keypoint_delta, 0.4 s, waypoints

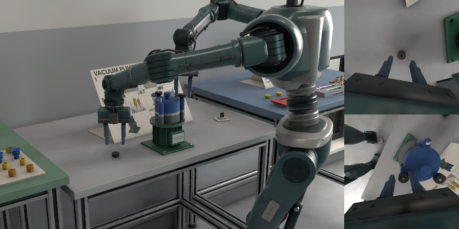R 42 451 1641, 0 100 1, -99 0 13, 36. L -201 592 1526, 0 100 -1, 100 0 3, 46. Base. Camera 655, 0 31 95, 100 0 0

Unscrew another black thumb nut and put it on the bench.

R514500480498500499507500498 L500500500500500500500500500 B500500500
